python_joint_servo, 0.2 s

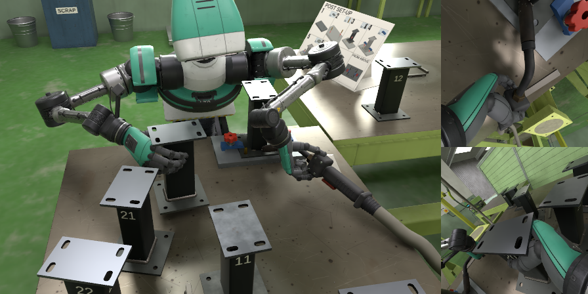R joints 90 70 -46 110 116 -40 46, 629 -132 170, -9 92 -37, 100 9 -1, 44, tips 7 17 124, 19 75 125, 3 76 125, -12 76 121, -28 76 109. L joints 146 29 -115 92 86 -105 -46, 622 248 74, 18 95 -27, 6 27 96, 52, tips 15 -15 124, 23 -83 125, 6 -81 125, -10 -44 56, -22 -41 51. Torso joints 7. Base. Camera 1451 -189 722, -82 16 -55, 19 98 0
right.servo_j([1.576, 1.215, -0.810, 1.925, 2.025, -0.702, 0.802])
right.gripper.move(0.044)
right.move_thumb(0.007, 0.017, 0.124)
right.move_index(0.019, 0.075, 0.125)
right.move_middle(0.003, 0.076, 0.125)
right.move_ring(-0.012, 0.076, 0.121)
right.move_little(-0.028, 0.076, 0.109)
left.servo_j([2.548, 0.512, -2.003, 1.607, 1.497, -1.833, -0.804])
left.gripper.move(0.052)
left.move_thumb(0.015, -0.015, 0.124)
left.move_index(0.023, -0.083, 0.125)
left.move_middle(0.006, -0.081, 0.125)
left.move_ring(-0.010, -0.044, 0.056)
left.move_little(-0.022, -0.041, 0.051)
torso.move(0.007)
base.move(0.000, 0.000, 0.000)

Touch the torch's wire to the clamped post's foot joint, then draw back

right.servo_j([1.580, 1.220, -0.808, 1.928, 2.023, -0.708, 0.807])
right.gripper.move(0.029)
right.move_thumb(0.018, 0.056, 0.111)
right.move_index(0.020, 0.053, 0.120)
right.move_middle(0.004, 0.064, 0.122)
right.move_ring(-0.013, 0.072, 0.121)
right.move_little(-0.027, 0.073, 0.109)
left.servo_j([2.548, 0.505, -2.009, 1.611, 1.488, -1.843, -0.800])
left.gripper.move(0.037)
left.move_thumb(0.015, -0.051, 0.113)
left.move_index(0.022, -0.059, 0.121)
left.move_middle(0.006, -0.060, 0.119)
left.move_ring(-0.010, -0.043, 0.056)
left.move_little(-0.021, -0.041, 0.051)
torso.move(0.008)
